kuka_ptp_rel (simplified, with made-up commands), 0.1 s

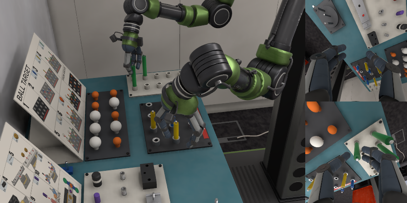R joints -15 17 95 29 -83 135, 574 -35 101, 0 0 -100, -45 -89 0, 27, tips 0 -23 145, 12 22 147, -12 21 146. L joints 42 22 106 41 -110 126, 489 502 207, 0 0 -100, 84 -54 0, 48, tips 0 33 146, 12 -32 147, -12 -32 147. Torso joints 697. Base. Camera 616 1215 843, -7 -81 -59, -99 12 -4

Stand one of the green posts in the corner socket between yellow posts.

R: PTP_REL {A1 -0.02, A2 0.02, A3 -0.14, A4 0.00, A5 0.11, A6 -0.04}
R: GRIP(22.9)
R: SET_thumb({thumb_x 0.0, thumb_y 3.1, thumb_z 1.0})
R: SET_index({index_x 0.0, index_y -3.9, index_z 0.0})
R: SET_middle({middle_x 0.0, middle_y -3.1, middle_z 1.0})
L: GRIP(48.4)
